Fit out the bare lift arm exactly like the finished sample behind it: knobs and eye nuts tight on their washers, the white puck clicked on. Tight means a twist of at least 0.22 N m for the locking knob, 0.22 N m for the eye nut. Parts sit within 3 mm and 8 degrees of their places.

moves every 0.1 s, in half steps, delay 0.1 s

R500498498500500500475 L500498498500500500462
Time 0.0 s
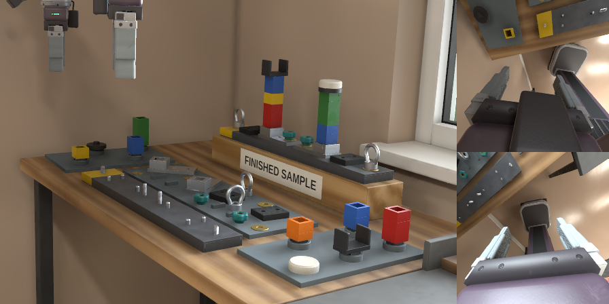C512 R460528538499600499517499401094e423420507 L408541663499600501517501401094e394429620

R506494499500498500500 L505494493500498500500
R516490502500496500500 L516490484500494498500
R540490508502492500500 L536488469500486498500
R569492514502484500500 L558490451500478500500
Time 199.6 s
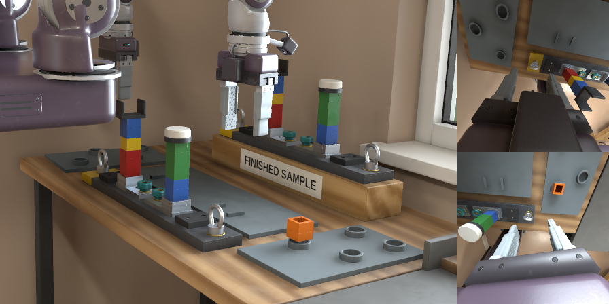C512 R507553563499600499574500433060e477435549 L440556669500600501555500416062e416439641

done
